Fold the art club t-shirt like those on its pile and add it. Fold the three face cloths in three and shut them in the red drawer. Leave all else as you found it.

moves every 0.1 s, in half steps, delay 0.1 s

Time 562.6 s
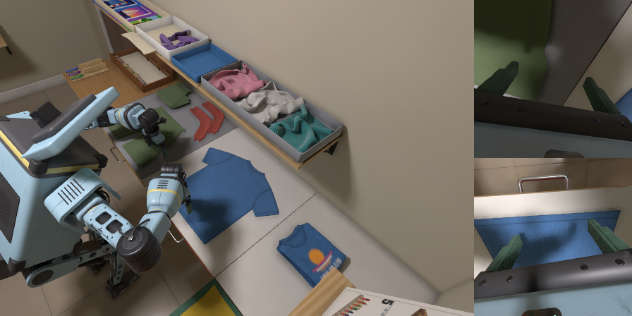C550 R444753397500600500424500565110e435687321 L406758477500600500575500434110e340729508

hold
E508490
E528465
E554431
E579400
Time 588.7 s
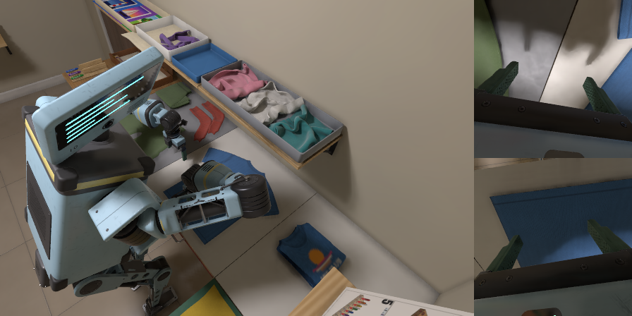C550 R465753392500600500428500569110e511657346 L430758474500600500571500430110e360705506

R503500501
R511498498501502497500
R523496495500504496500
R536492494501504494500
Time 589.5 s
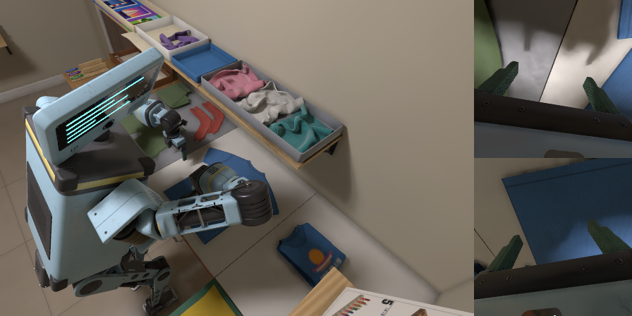C550 R477750389508600501432505573110e511653338 L430758474500600500571500430110e360705506

R582476472503512486500e492472436
R585476465503514486500e489476434
R586470460503516486500e484476427
R584468454503516486500e482484419
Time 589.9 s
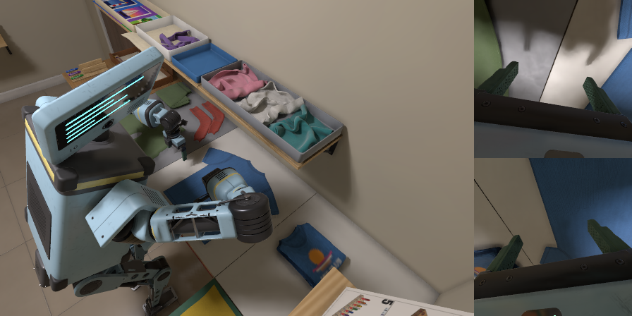C550 R495745383517598502440509579110e509648325 L430758474500600500571500430110e360705506

R585468448503516486500e479492414
R581470444504516488500e475500416
R572474442506518491500e471506414
R564476440507518493500e467514412
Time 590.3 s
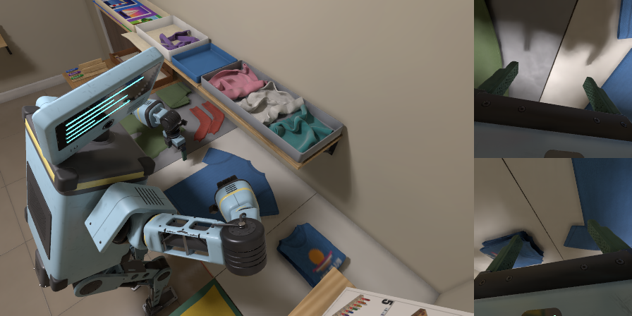C550 R513738371526596503451511587110e505646306 L430758474500600500571500430110e360705506

R554484440508516495500e465528415
R547492444510514496500e465540418
R539500449511512498500e465552427
R527506457510510501500e467558438
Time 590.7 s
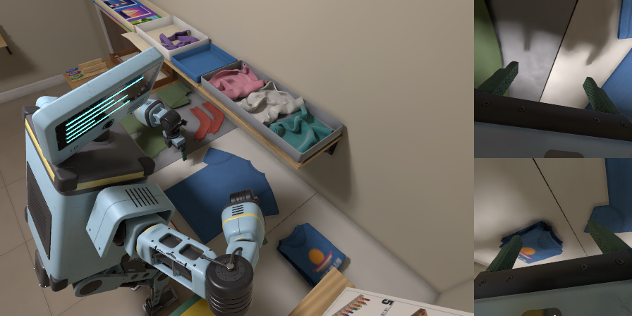C550 R524735359530595507462506592110e497652287 L430758474500600500571500430110e360705506

R520512464511508502500e467568445
R513520475509506504500e472578456
R506524487507504503500e479582471
R501528494505504504500e481584481
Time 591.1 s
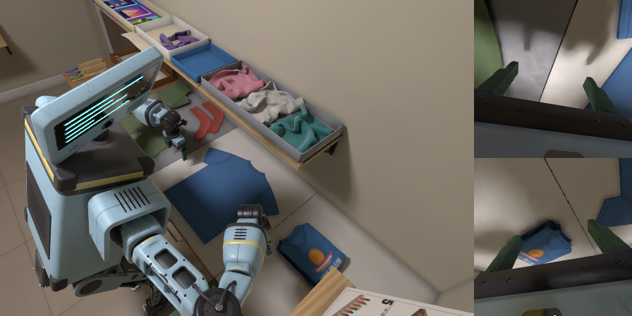C550 R528738352528595513467497594110e490667274 L430758474500600500571500430110e360704506

R498526504503500505500e488586496
R492526517502496506500
R491522527500494504500
R485524533499494503500
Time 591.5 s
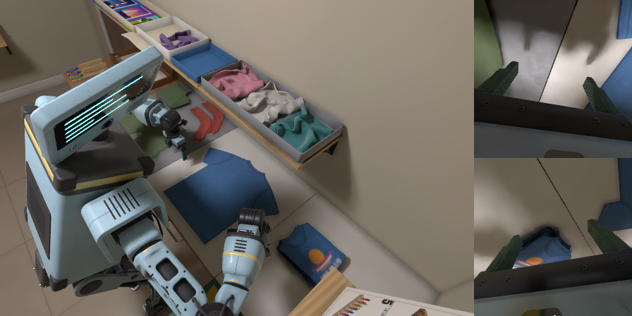C550 R527744354524596515466494594110e488685273 L430758474500600500571500430110e360704506

R486516542499490503500
R485512550499488503500
R484506553498488501500
R483502556498486501500
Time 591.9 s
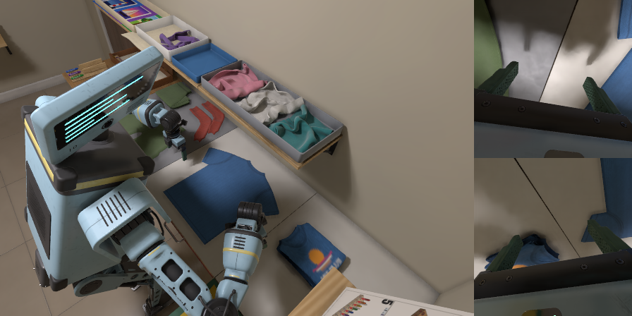C550 R524747364521597516459494591110e489701280 L430758474500600500571500430110e360704506

R483498558498484501500
R484494557497484499500
R485490555496484498500
R485488550496486498500
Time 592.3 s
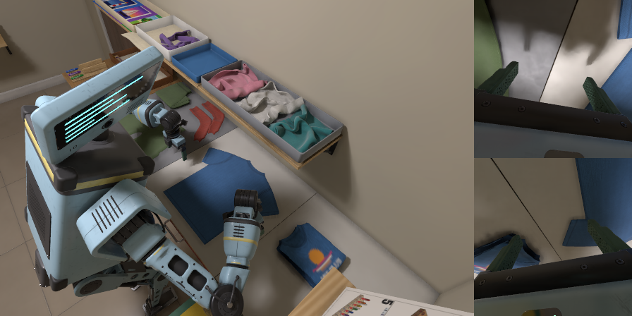C550 R520747376519597516448496586110e493711292 L430758474500600500571500430110e360704506

R486488545498488497500
R488488541499488498500
R489488535499488498500
R491488527498490497500
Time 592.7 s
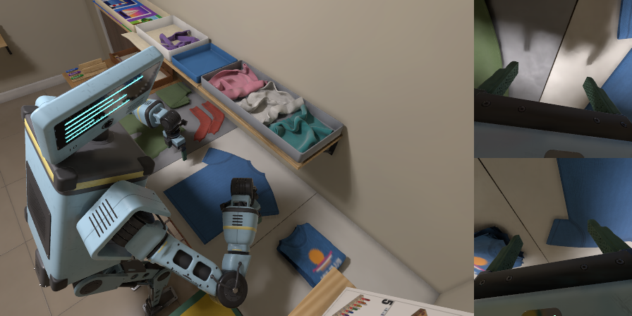C550 R518744386519597516440498580110e496715303 L430758474500600500571500430110e360704506

R492490521498494497500
R495494515499496498500
R498498508
R499500503
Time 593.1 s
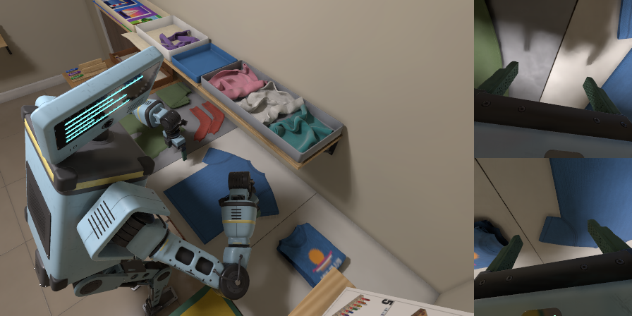C550 R516742390520597516437500577110e497716309 L430758474500600500571500430110e360704506

hold
hold
E507502
E529507
E560516
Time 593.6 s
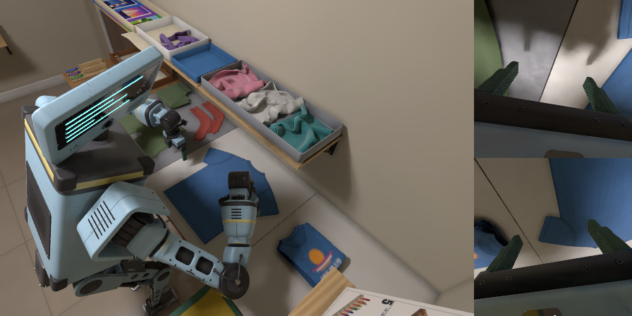C550 R516742390520597516437500577110e497716309 L430758474500600500571500430110e360704506

E594525
E621532
E637536
E640537
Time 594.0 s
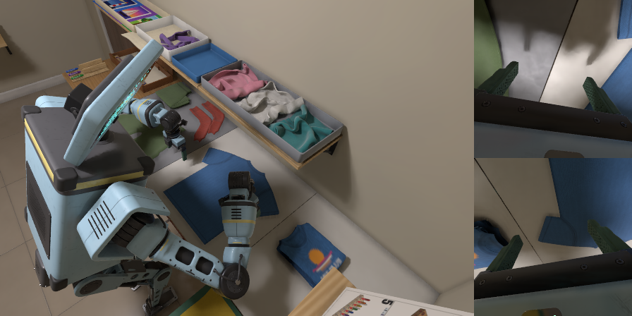C550 R516742390520597516437500577110e497716309 L430758474500600500571500430110e360704506

E629534
E605528
E572519
hold
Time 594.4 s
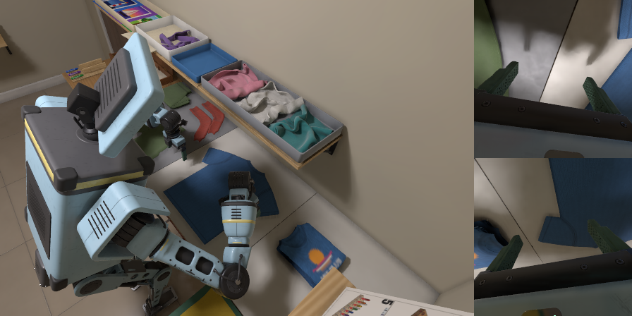C550 R516742390520597516437500577110e497716309 L430758474500600500571500430110e360704506

hold
hold
hold
hold
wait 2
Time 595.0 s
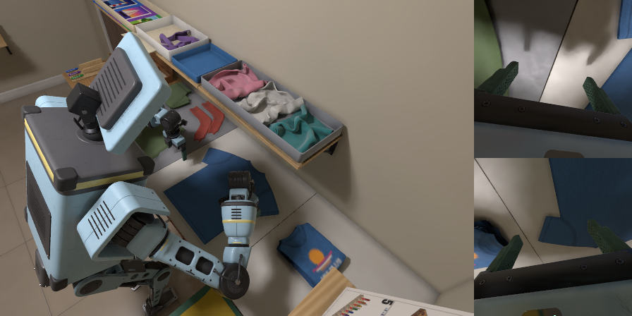C550 R516742390520597516437500577110e497716309 L430758474500600500571500430110e360704506

R501500503501496498500 L502500488500506500500
R499502506503490499494 L506500476500514500494
R500504509503486499500 L510498464500520500500
R502506510503484499489 L510498455500524500494
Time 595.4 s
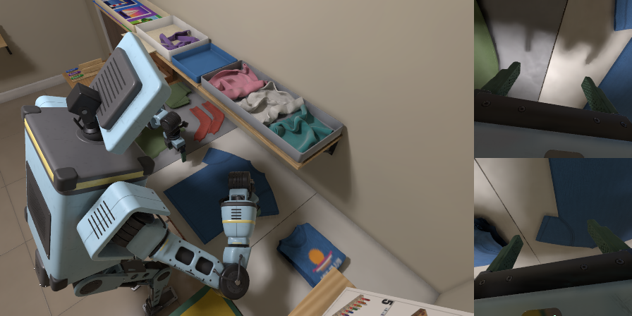C550 R516742391520596518433500574104e497716309 L431758471500600500566500425104e362705505

R502506514503480499500 L513500444500530500500
R501508519503478499494 L515500436500534500494
R501508521504476500500 L515498431500536500500
R501508519504476500494 L515496429500536500495
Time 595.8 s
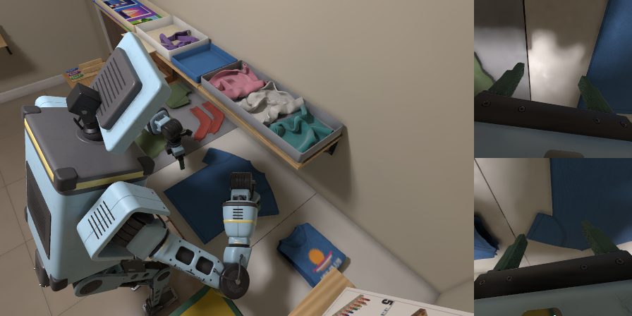C550 R516744394517596523422499563092e497716309 L434758458500600500547500412092e370707502

R502508517504476497500 L515498429500536500500
R501508519504474497494 L515500431500536500494
R500508518504476500500 L517498432500536500500e556502475
R500506518504476500495 L515498431500536500494e558500471
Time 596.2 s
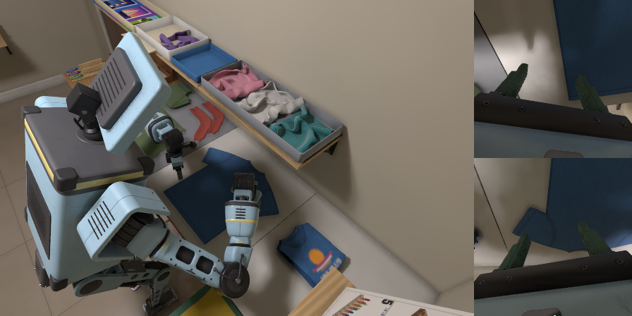C550 R517746398513595528412498547080e498716310 L437758443500600500522500402081e381709497

R502506517504476497500 L516496430500536500500e557502469
R502506517504476497494 L518496431500536500494e555502463
R500508518505474498500 L519498433500536500500e554500461
R500508518504476500494 L520498431500536500495
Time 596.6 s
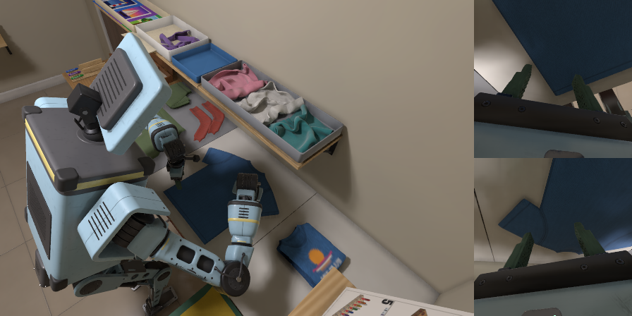C550 R517747402508594533405498530069e498717311 L441757428500600501494501400069e394709490

R498510517504476500500 L516498430499536502500
R500508518504476497494 L515496431500536500494
R500508518504476497500 L515496433498536499500
R500506518503476499495 L515496431498536499494
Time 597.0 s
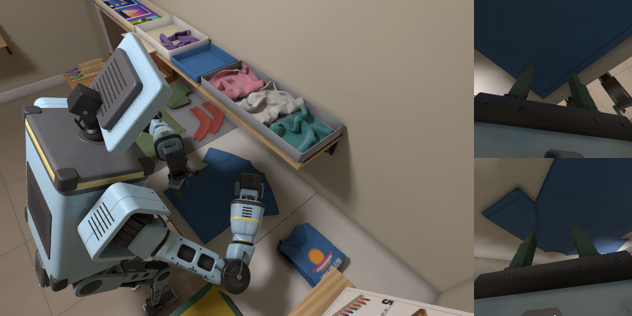C550 R517749406503593537401498512057e498717313 L445756413500600501467501405058e405709480

R500506518504476500500 L515496431500536500500
R500506518505476498494 L514496430500536500494
R501508516504476497500 L515496431500536500500
R501506516503476499494 L518496431500536500494
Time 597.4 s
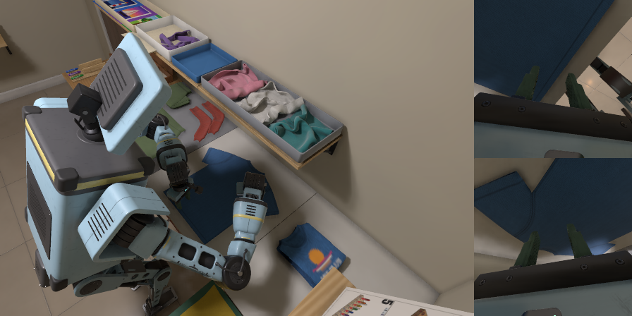C550 R517751410496592540400499494046e499717315 L448756398500600501443500418046e415708469

R502506514504478500500 L516496439498532499500
R501504512504482500500 L511496449498528499500
R500504509503486499500 L508496463500520500500
R501504507501490498500 L506496471500516500500
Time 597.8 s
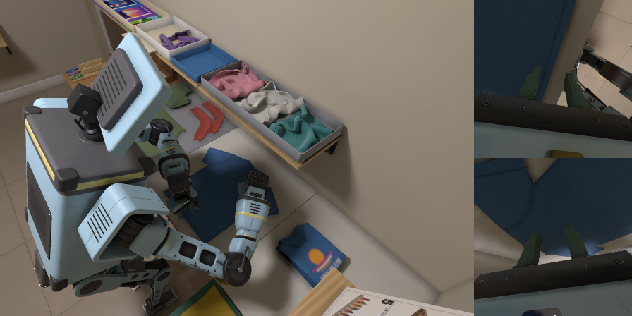C550 R517752413490591541403500477040e499718318 L451755385500600501425500434040e422706456

L504498484
R500500500500498500500 Le504492497
hold
R500500500
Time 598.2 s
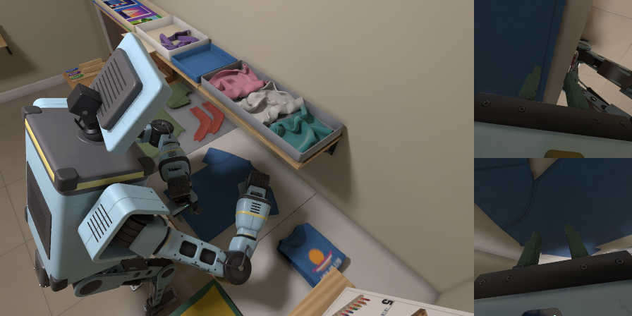C550 R517752413489591541403500475040e499718319 L452754383500600500422500437040e423705454

hold
B501496500
B504489500
B506481500
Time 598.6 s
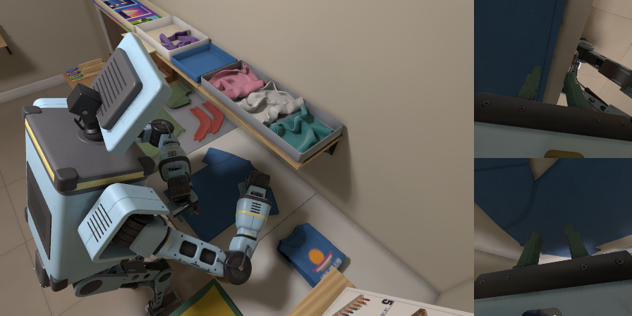C550 R518752413490591541403500475040e501718318 L453754382500600500423500437040e425704453

L504502497 B508475500
B510471499
B511468499
B511467500
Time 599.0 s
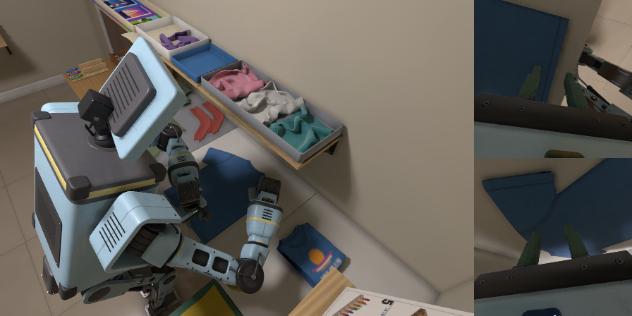C550 R528752406489591541403500475040e508718313 L463754376500600500422500437040e432704448

B510469500
B509473500
B507478500
B505485500
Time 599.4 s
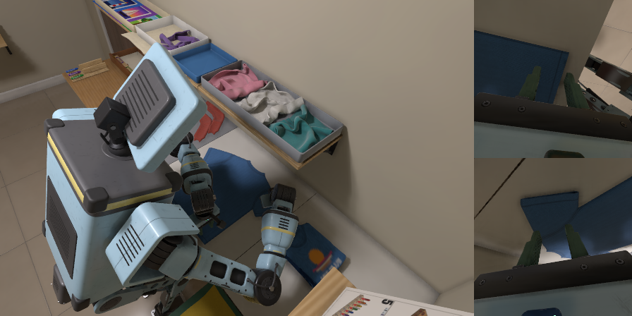C550 R540752399489591541403500475040e521718305 L475754369500600500422500437040e445704440

B503493500
hold
hold
hold
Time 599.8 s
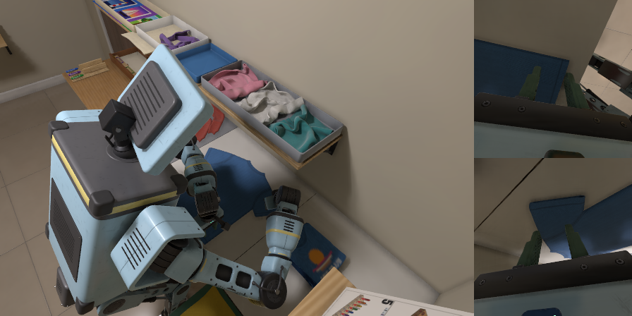C550 R542752398489591541403500475040e524718303 L477754367500600500422500437040e448704438

hold
hold
hold
R500502500 L500502500
R500518500 L500516500
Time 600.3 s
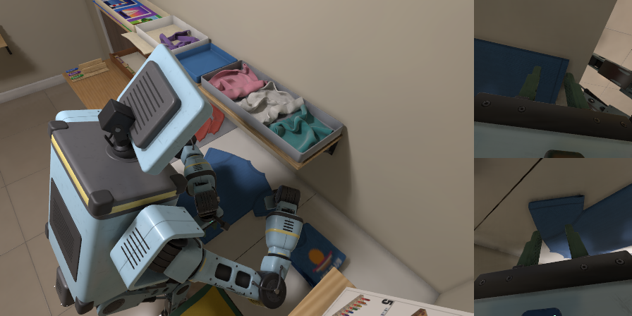C550 R542752398489591541403500475040e524718303 L477754367500600500422500437040e448704438

R501534503 L501530498
R501542503 L503536499
R501542503 L503536499
R504542502 L501536498
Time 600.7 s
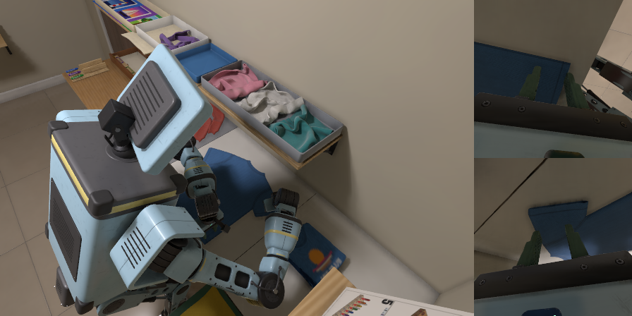C550 R542758398489591541403500475040e523720303 L477760367500600500422500437040e447707438

R504538502 L501534498
R502522501 L500520500
hold
L500500500
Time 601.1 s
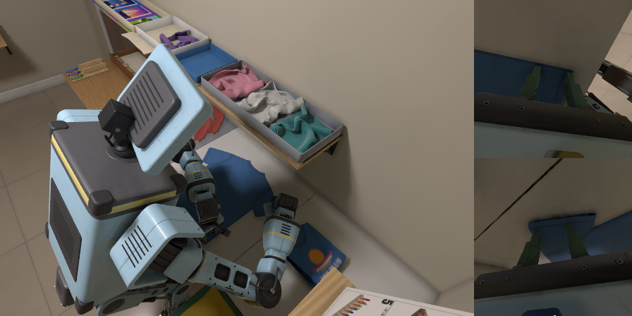C550 R543766398489591541403500475040e521722304 L477766367500600500422500437040e446710437

hold
R500502500
R499504502 L500502500
R499504502 L500504500
R499506502 L500506500
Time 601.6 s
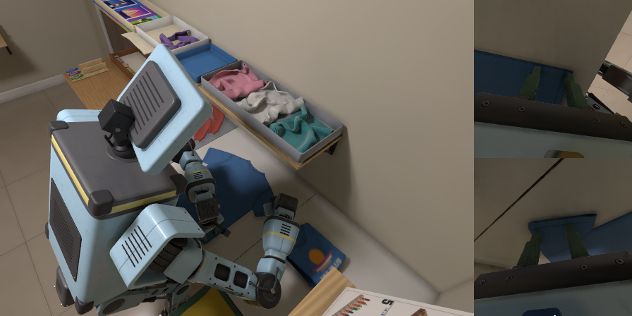C550 R543766398489591541403500475040e521722304 L477767367500600500422500437040e446710437

R500506504 L500506500
R500506504 L500506500
R501504503 L500506500
R500504500
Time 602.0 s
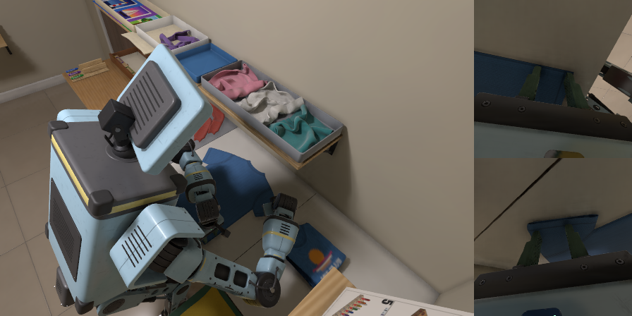C550 R543767399489591541403500475040e521723305 L477768367500600500422500437040e446710437

hold
hold
hold
R499500502 L500502500
R499504502 L500504500
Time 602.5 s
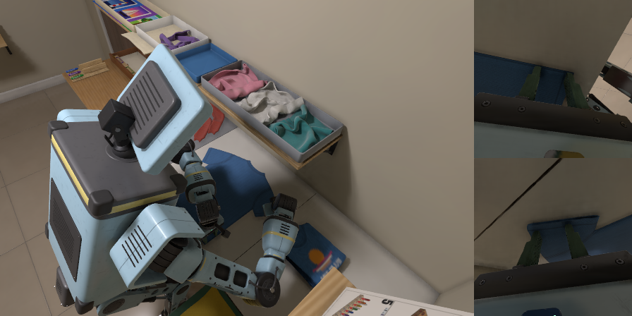C550 R543768399489591541403500475040e521723305 L477768367500600500422500437040e446711437

R499506502 L500506500
R499506502 L500506500
R499506502 L500506500
R499508502 L500506500
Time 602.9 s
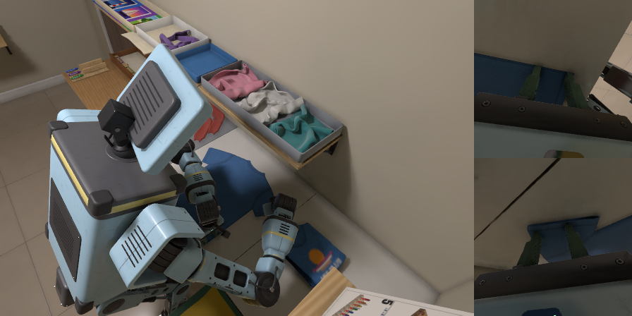C550 R542768400490591541403500475040e521723305 L477769367500600500422500437040e446711437

hold
R500506500
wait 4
R499508502500500500494 L502506501500498500495
R497506501 L501506503
R496506498500500500490 L503506504500500500491
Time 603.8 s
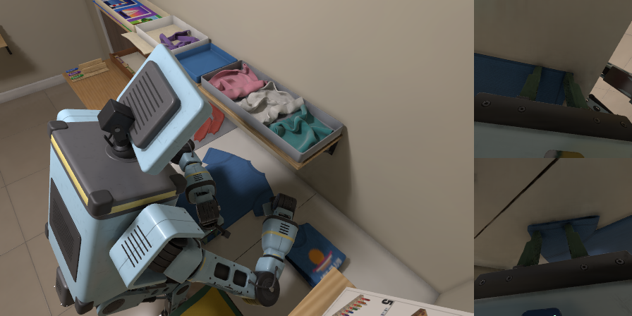C550 R542768400489590541403500475034e521723305 L478769367500600500423500436035e446711437

L504506505
R498508499498500499495 L506506505501500498496
R496508498
R496508498499500502495 L504506505500500500494
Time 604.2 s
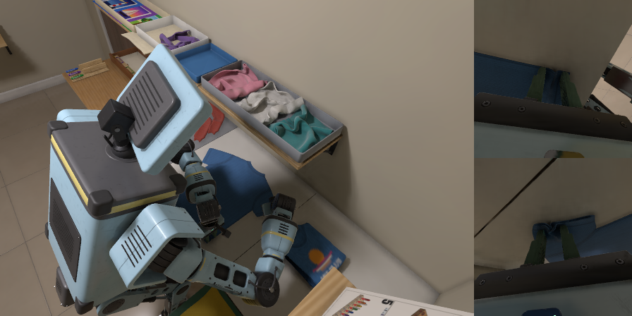C550 R542768400490591541403501475025e520723305 L478769367500600500422500437025e446711437

L506506505
R498508499499500502495 L506506505500500500495
R496508498 L505506507
R496508498498500499495 L505506507501498498495
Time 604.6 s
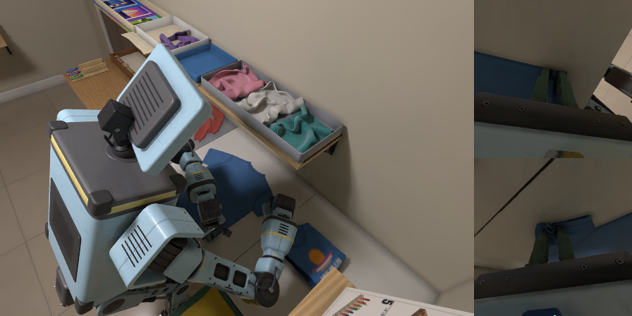C550 R541768400489590542403500475015e520723305 L479769368500600500422500437015e446711437

R496510498
R496508498499500502497 L504506505500500500497
R496508498499500502500 L506506505
R499510497497500501495 L506506505
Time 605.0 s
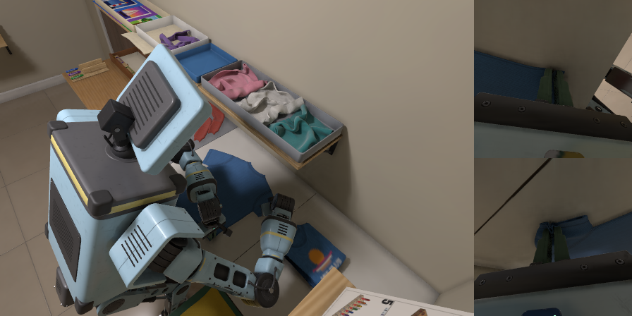C550 R541768400490590542403500475006e520723305 L479769368500600500422500437006e445711437

R497508496 L506506505
hold
R498510499
hold
R499508497
L503504504
